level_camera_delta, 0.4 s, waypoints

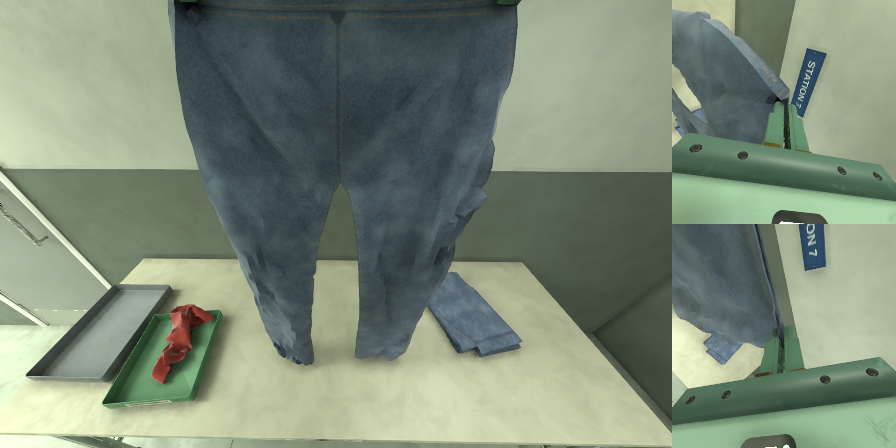R 190 -61 349, 0 65 76, 1 -76 65, 4. L -169 -64 357, 2 64 77, 1 -77 64, 4. Base. Head 0 37. Camera 1755, 0 60 80, 100 0 0

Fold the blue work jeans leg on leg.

R502462500500500501496 L498463500499499500496 B500501500 E500501
